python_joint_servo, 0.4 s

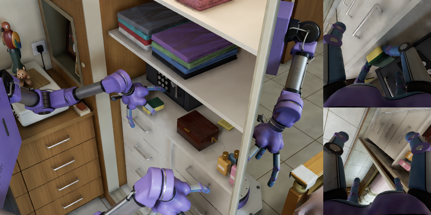R joints 39 -2 96 89 -156 61, 678 -155 116, 28 35 -89, 88 27 38, 195, tips 0 -110 179, 109 0 179, 0 109 179, -109 0 179. L joints 10 41 110 56 -110 -13, 612 516 20, 47 31 -83, -55 84 0, 45, tips 0 33 178, 116 0 177, 0 -32 177, -115 0 177. Camera 550 -926 1166, 7 78 -62, 100 -9 0
right.servo_j([0.676, -0.027, 1.680, 1.549, -2.731, 1.059])
right.gripper.move(0.195)
right.move_thumb(0.000, -0.110, 0.179)
right.move_index(0.109, 0.000, 0.179)
right.move_middle(0.000, 0.109, 0.179)
right.move_ring(-0.109, 0.000, 0.179)
left.servo_j([0.177, 0.712, 1.920, 0.979, -1.920, -0.221])
left.gripper.move(0.045)
left.move_thumb(0.000, 0.033, 0.178)
left.move_index(0.116, 0.000, 0.177)
left.move_middle(0.000, -0.032, 0.177)
left.move_ring(-0.115, 0.000, 0.177)

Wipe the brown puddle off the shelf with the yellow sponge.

left.servo_j([0.177, 0.711, 1.920, 0.979, -1.920, -0.221])
left.gripper.move(0.082)
left.move_thumb(0.000, 0.052, 0.179)
left.move_index(0.144, 0.000, 0.159)
left.move_middle(0.000, -0.052, 0.179)
left.move_ring(-0.146, 0.000, 0.158)
